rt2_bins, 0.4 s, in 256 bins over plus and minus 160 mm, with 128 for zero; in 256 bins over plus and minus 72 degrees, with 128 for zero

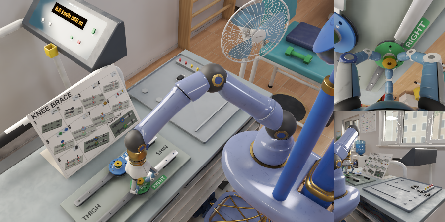R 368 441 56, 0 0 -100, -100 8 0, 39, tips 0 -28 133, 24 14 132, -24 14 133. Base. Camera -133 888 1138, 44 -53 -72, -76 -65 1

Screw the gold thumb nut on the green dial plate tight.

0 128 128 128 128 128 130 195 128 130 127 125 127 127 130 127 127 128 128 128
